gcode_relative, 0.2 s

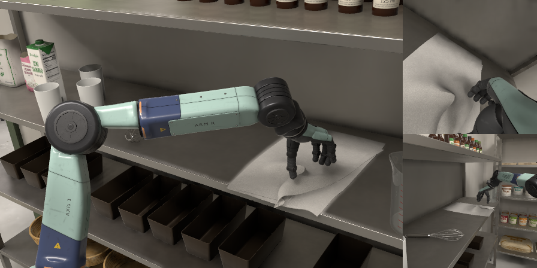R 596 207 63, 3 1 -100, 87 48 3, 70, tips 15 4 124, 21 89 125, 4 89 125, -13 90 121, -28 91 109. Camera 245 -662 640, 12 88 -46, 98 -17 -8

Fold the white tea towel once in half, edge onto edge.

G91 G1 X2.8 Y-1.2 Z-5.4 A-0.1 B0.4 C0.1 S70.4
